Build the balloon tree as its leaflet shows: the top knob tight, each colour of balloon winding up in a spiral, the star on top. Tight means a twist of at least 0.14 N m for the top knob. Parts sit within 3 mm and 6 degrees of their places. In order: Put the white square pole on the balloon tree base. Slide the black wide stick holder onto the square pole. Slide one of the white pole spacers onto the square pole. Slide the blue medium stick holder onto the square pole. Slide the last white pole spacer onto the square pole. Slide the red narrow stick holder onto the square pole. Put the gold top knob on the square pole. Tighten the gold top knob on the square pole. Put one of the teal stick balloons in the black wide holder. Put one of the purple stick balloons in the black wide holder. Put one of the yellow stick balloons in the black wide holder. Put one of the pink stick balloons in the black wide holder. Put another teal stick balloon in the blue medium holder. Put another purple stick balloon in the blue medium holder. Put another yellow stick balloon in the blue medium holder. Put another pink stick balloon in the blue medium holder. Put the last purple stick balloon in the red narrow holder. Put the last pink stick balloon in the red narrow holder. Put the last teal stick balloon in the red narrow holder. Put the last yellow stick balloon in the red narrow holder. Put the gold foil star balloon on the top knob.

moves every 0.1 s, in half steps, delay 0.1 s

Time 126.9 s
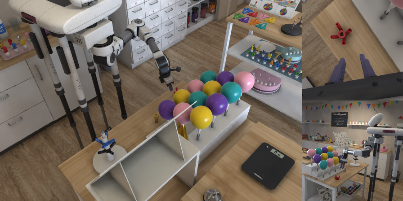C544 R519780566522597513536504407036e469708637

R531568550495488497500
R524554528497494498500
R512526511
R503506502
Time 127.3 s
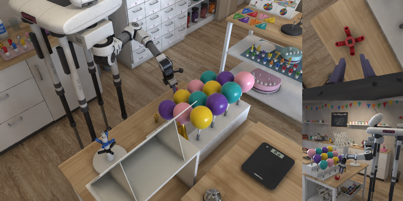C544 R525793575523597511543500410036e461715640

R500498500
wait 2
R508522503e505516496
R514544505501500498500e506530494
R514552507e507530493
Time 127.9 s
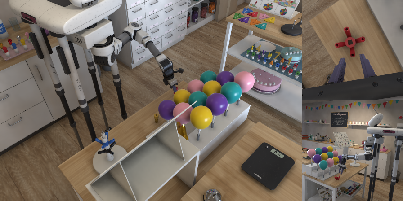C544 R526794575523597511543500410036e461716640

R513546506e507522493
R508538506e503522495
R506526502e502516497
R502514501e502508497
